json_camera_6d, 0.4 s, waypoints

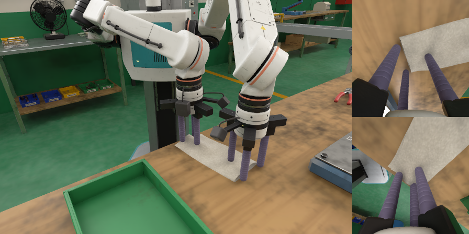R 45 60 666, 7 87 48, 57 37 -74, 34. L 165 116 556, 3 88 47, -66 -34 67, 64. Camera 1198, -3 -89 -46
{"right": {"position": [0.045, 0.060, 0.666], "rotation": [0.822, -0.324, 0.468, 0.565, 0.365, -0.740], "gripper": 0.034}, "left": {"position": [0.165, 0.116, 0.556], "rotation": [-0.753, 0.324, -0.573, -0.658, -0.337, 0.674], "gripper": 0.064}}

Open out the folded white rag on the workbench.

{"right": {"position": [0.045, 0.060, 0.666], "rotation": [0.823, -0.316, 0.472, 0.565, 0.365, -0.740], "gripper": 0.034}, "left": {"position": [0.158, 0.117, 0.555], "rotation": [-0.755, 0.324, -0.570, -0.656, -0.336, 0.676], "gripper": 0.052}}
